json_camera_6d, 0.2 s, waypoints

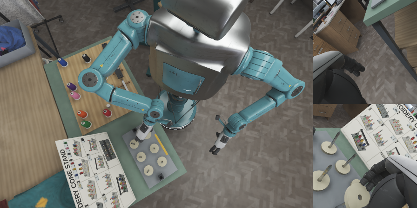R -57 164 791, 3 30 95, -68 70 -20, 47, tips 14 12 124, 21 74 125, 4 73 125. L 357 236 904, 3 31 95, 41 -87 27, 96, tips 15 12 123, 21 -106 124, 4 -106 125. Base. Camera 928, -3 -31 -95
{"right": {"position": [-0.057, 0.164, 0.791], "rotation": [0.730, 0.645, -0.227, -0.683, 0.701, -0.203], "gripper": 0.047, "thumb": [0.014, 0.012, 0.124], "index": [0.021, 0.074, 0.125], "middle": [0.004, 0.073, 0.125]}, "left": {"position": [0.357, 0.236, 0.904], "rotation": [-0.912, -0.383, 0.150, 0.410, -0.872, 0.268], "gripper": 0.096, "thumb": [0.015, 0.012, 0.123], "index": [0.021, -0.106, 0.124], "middle": [0.004, -0.106, 0.125]}, "base": [0.000, 0.000, 0.000]}

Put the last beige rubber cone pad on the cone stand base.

{"right": {"position": [-0.059, 0.166, 0.795], "rotation": [0.729, 0.646, -0.228, -0.684, 0.700, -0.203], "gripper": 0.032, "thumb": [0.014, 0.025, 0.123], "index": [0.021, 0.068, 0.125], "middle": [0.004, 0.068, 0.124]}, "left": {"position": [0.357, 0.236, 0.904], "rotation": [-0.912, -0.383, 0.150, 0.410, -0.872, 0.268], "gripper": 0.096, "thumb": [0.015, 0.012, 0.123], "index": [0.021, -0.106, 0.124], "middle": [0.004, -0.106, 0.125]}, "base": [0.000, 0.000, 0.000]}
